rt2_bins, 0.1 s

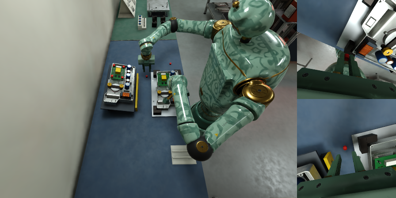R 524 -180 79, -2 1 -100, -100 1 2, 31. L 314 130 119, -30 -7 -95, 26 -97 -1, 14. Base. Camera 504 557 819, 1 -55 -84, -100 0 -1

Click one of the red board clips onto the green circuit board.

0 128 128 120 128 128 128 183 134 112 129 128 128 128 241 128 128 128
